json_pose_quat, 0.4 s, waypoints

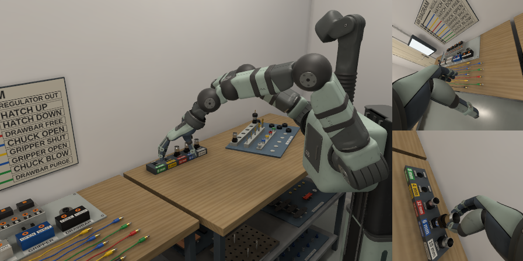R 554 -535 1012, -1 0 -100, 94 -34 -1, 17, tips 13 24 104, 20 54 105, 5 53 106, -8 36 47. L 571 72 1155, 0 0 -100, -100 0 0, 81, tips 13 10 103, 18 -89 104, 3 -89 105, -11 -90 102. Base. Camera 508 998 1579, 1 -94 -35, -100 0 -3
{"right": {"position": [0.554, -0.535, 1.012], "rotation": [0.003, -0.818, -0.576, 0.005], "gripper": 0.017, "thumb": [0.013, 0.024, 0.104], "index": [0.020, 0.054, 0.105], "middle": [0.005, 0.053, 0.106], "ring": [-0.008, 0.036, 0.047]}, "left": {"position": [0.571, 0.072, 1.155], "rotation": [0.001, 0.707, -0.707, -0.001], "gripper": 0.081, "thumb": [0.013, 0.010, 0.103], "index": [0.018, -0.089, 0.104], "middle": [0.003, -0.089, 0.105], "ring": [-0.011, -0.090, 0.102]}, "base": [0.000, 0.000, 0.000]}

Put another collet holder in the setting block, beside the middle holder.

{"right": {"position": [0.643, -0.473, 1.006], "rotation": [0.002, -0.819, -0.573, 0.006], "gripper": 0.003, "thumb": [0.014, 0.041, 0.098], "index": [0.019, 0.045, 0.102], "middle": [0.005, 0.043, 0.102]}, "left": {"position": [0.570, 0.072, 1.155], "rotation": [0.001, 0.707, -0.707, 0.000]}}
